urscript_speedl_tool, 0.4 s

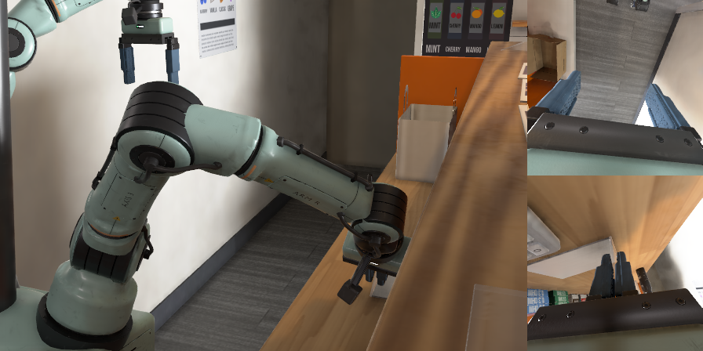R 176 456 892, 13 73 67, -92 -16 36, 8. L -236 194 1268, 0 100 0, -93 0 37, 94. Camera 492, 0 31 95, 100 1 0

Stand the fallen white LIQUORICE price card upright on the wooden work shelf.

speedl(in_tool([-0.034, 0.002, -0.038, 0.10, 0.00, -0.08]), a=5) # right
rq_move(230) # right
speedl(in_tool([0.000, 0.000, 0.000, 0.00, 0.00, 0.00]), a=5) # left
rq_move(0) # left
